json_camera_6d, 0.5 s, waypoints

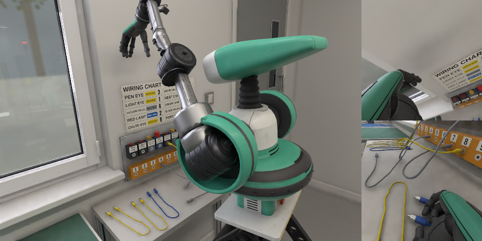R 275 300 1376, 5 96 -29, -100 5 -1, 12, tips 18 28 107, 18 66 108, 7 43 74, -10 40 66, -21 39 60. L -179 -277 943, 2 96 29, 79 16 -59, 96, tips 15 12 123, 21 -106 124, 4 -106 125, -13 -107 122, -28 -104 102. Base. Camera 666, -5 -96 -27
{"right": {"position": [0.275, 0.300, 1.376], "rotation": [-0.007, -0.286, -0.958, -0.999, 0.048, -0.007], "gripper": 0.012, "thumb": [0.018, 0.028, 0.107], "index": [0.018, 0.066, 0.108], "middle": [0.007, 0.043, 0.074], "ring": [-0.010, 0.040, 0.066], "little": [-0.021, 0.039, 0.060]}, "left": {"position": [-0.179, -0.277, 0.943], "rotation": [0.613, -0.240, 0.752, 0.789, 0.159, -0.593], "gripper": 0.096, "thumb": [0.015, 0.012, 0.123], "index": [0.021, -0.106, 0.124], "middle": [0.004, -0.106, 0.125], "ring": [-0.013, -0.107, 0.122], "little": [-0.028, -0.104, 0.102]}, "base": [0.000, 0.000, 0.000]}

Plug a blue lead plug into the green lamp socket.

{"right": {"position": [0.275, 0.300, 1.376], "rotation": [-0.001, -0.283, -0.959, -0.998, 0.058, -0.016], "gripper": 0.005, "thumb": [0.018, 0.033, 0.107], "index": [0.018, 0.061, 0.108], "middle": [0.007, 0.044, 0.073], "ring": [-0.010, 0.040, 0.066], "little": [-0.021, 0.039, 0.059]}, "left": {"position": [-0.179, -0.277, 0.943], "rotation": [0.613, -0.240, 0.752, 0.789, 0.159, -0.593], "gripper": 0.096, "thumb": [0.015, 0.012, 0.123], "index": [0.021, -0.106, 0.124], "middle": [0.004, -0.106, 0.125], "ring": [-0.013, -0.107, 0.122], "little": [-0.028, -0.104, 0.102]}, "base": [0.000, 0.000, 0.000]}
